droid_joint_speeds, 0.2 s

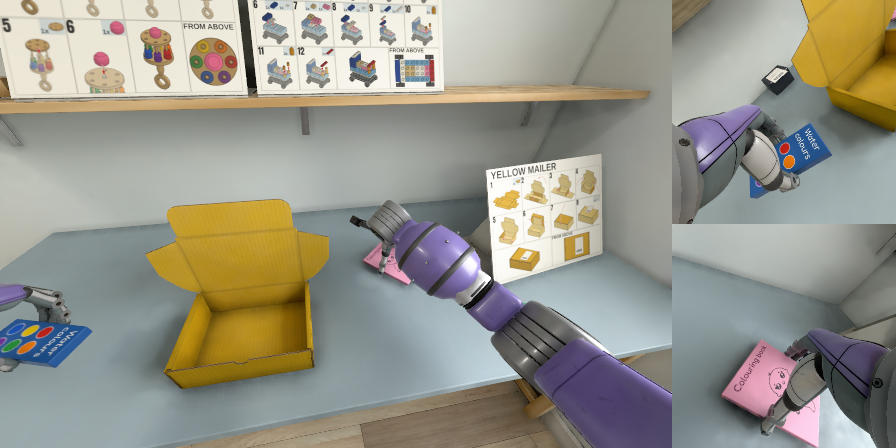R joints 80 24 -45 80 12 -94 75, 644 -215 21, 2 1 -100, 71 -70 1, 96, tips 15 -10 124, 21 104 125, 4 105 125, -13 105 122. L joints 83 107 -63 117 95 -39 1, 415 434 133, 0 -1 -100, -98 20 0, 50, tips 15 -14 124, 21 -79 125, 4 -80 125, -12 -80 122. Torso joints 362. Base. Head -6 36. Camera 193 -9 477, 81 -8 -58, -10 -99 0

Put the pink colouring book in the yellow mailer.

[0.06, 0.00, 0.03, 0.06, 0.03, -0.10, -0.04, 0.12, 0.000, 0.000, 0.000, 0.000, 0.000, 0.000, 0.000, 0.000, 0.000, 0.000, 0.000, 0.000, 0.00, 0.00, 0.00, 0.00, 0.00, 0.00, 0.00, 0.63, 0.000, 0.000, 0.000, 0.000, 0.000, 0.000, 0.000, 0.000, 0.000, 0.000, 0.000, 0.000, 0.000, 0.000, 0.000, 0.00, 0.00, 0.00]
